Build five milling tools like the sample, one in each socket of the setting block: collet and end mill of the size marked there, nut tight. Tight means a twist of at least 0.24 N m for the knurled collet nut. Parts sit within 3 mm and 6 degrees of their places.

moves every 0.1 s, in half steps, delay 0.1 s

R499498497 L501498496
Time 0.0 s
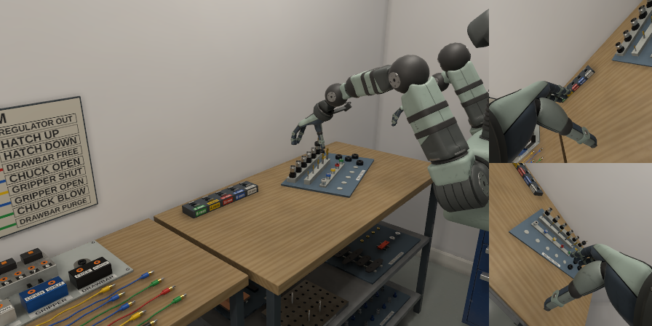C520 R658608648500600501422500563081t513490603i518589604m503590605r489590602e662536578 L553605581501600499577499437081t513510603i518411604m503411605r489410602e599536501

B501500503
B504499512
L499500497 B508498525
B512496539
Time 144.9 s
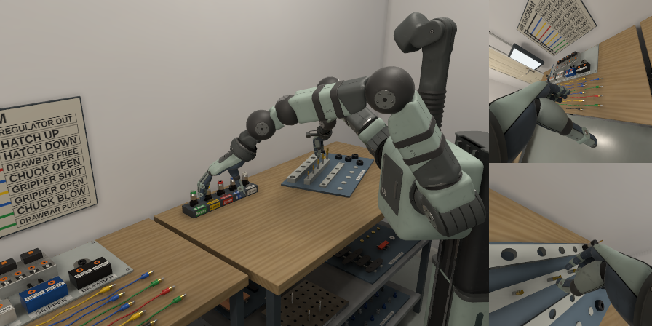C520 R579653692501600499489501599011t513523604i513556605m505537562r492534555e574565611 L486605483501600500600499501081t513510603i518411604m503411605r489410602e572536451

R503524497
hold
hold
R503498497
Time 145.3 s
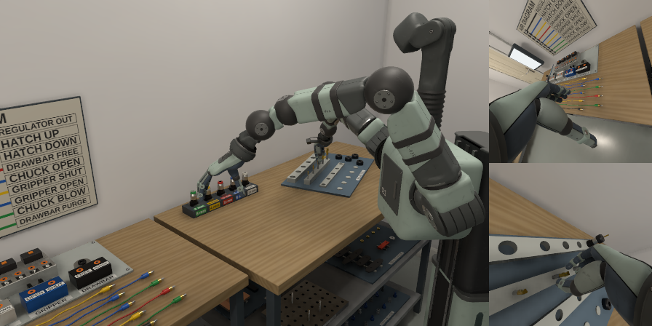C520 R580660692501600500490501599013t513522604i513557605m505537562r492534556e575569613 L486605483501600500600499501081t513510603i518411604m503411605r489410602e572536451

hold
hold
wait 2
R501506498
R503514500
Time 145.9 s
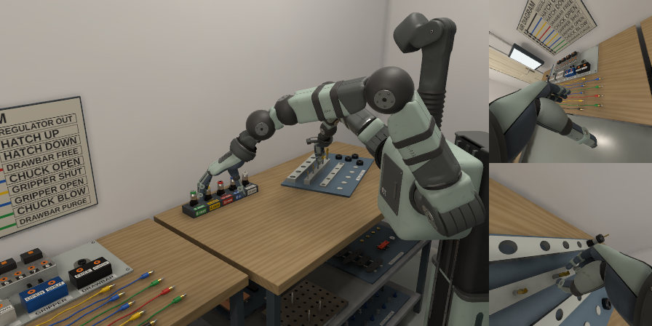C520 R580660692501600500490501599013t513522604i513557605m505537562r492534556e575569613 L486605483501600500600499501081t513510603i518411604m503411605r489410602e572536451

R503512500
hold
hold
hold
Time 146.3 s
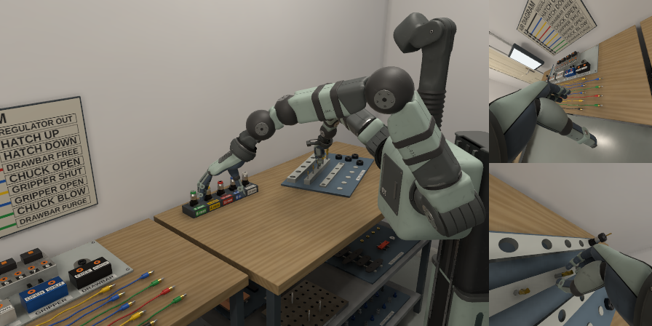C520 R580662693501600500490501599013t513522604i513557605m505537562r492534556e575570614 L486605483501600500600499501081t513510603i518411604m503411605r489410602e572536451

hold
R501498498
hold
R501498498
hold
hold
R501498498
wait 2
Rt500501500
Rt500504500i500496500
hold
Rt500504500i500496500
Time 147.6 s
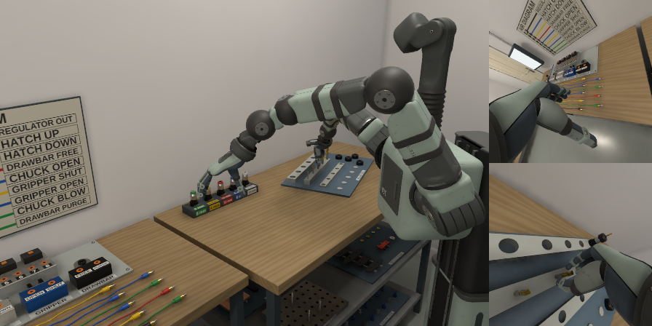C520 R580662693501600500490501599010t513524604i513556605m505537562r492534556e575570614 L486605483501600500600499501081t513510603i518411604m503411605r489410602e572536451

Rt500503500i500496500
Rt500503500i501496500
Rt500503500i501496500
Rt500504500i501496500
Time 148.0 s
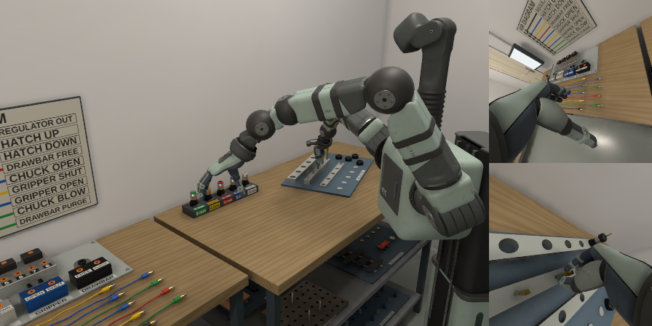C520 R580662693501600500490501599004t513528604i513551605m505537562r492534556e575570614 L486605483501600500600499501081t513510603i518411604m503411605r489410602e572536451

Rt500504500i500496500
Rt500504500i500496500
Rt500501500i500499500
Rt500505498i500495498m500500499r500500498
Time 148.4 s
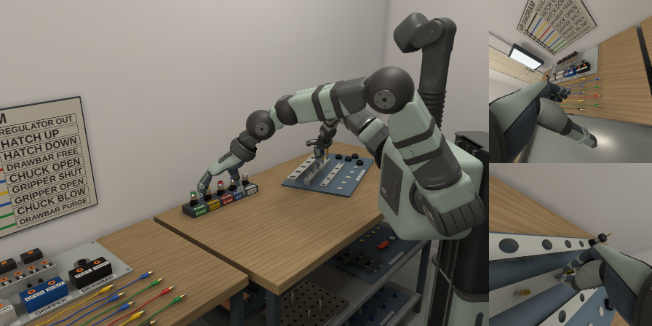C520 R580662693501600500490501599000t513530605i513548606m505537562r492534556e575570614 L486605483501600500600499501081t513510603i518411604m503411605r489410602e572536451

Ri501495498m500500497
R501492498t500507498i501494498r500500497
R503484497m500500497
R503480497m500500497r500500498
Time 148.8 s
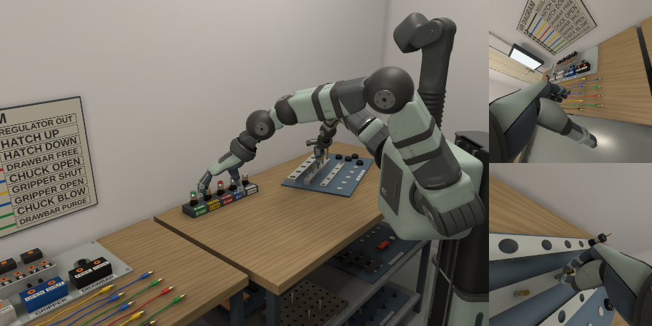C520 R580661693501600500490501599000t513531604i514547605m505537560r492534553e575570614 L486605483501600500600499501081t513510603i518411604m503411605r489410602e572536451

R503482497r500500498
hold
Rm500500498r500501498
hold
